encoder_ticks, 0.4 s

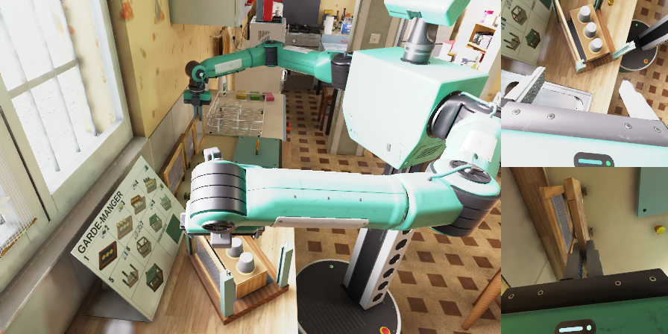R joints 74 78 -79 86 -93 85 -52, 540 -610 236, 0 -1 -100, -86 50 0, 7. L joints 95 29 -86 46 -60 100 88, 746 232 404, -22 -47 -86, -91 41 1, 110. Torso joints 855. Base. Camera 896 623 837, -37 -74 -56, -90 43 4
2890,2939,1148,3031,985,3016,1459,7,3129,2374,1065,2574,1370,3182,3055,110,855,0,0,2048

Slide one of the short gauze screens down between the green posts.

2894,2925,1154,3058,981,3031,1531,0,3129,2374,1065,2573,1370,3183,3054,110,855,0,0,2048
